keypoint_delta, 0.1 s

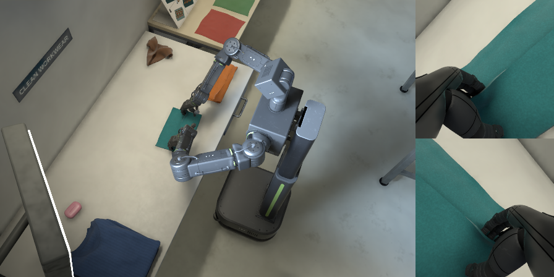R -49 1811 1167, 18 98 -6, -94 19 28, 46, tips 13 10 105, 18 68 106, 3 68 105, -11 68 102, -23 70 92. L -102 1811 963, 18 98 -6, 94 -19 -29, 45, tips 12 -11 104, 18 -68 106, 3 -68 105, -11 -68 102, -24 -70 92. Base. Camera 2641, 3 87 49, 100 -3 0

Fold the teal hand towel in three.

R502500499498503501489500505t500500500i500500500m500500500r500500500l500501500 L503499498493504502492499502t500500500i500500500m500500500r500500500l500500500 B500500500
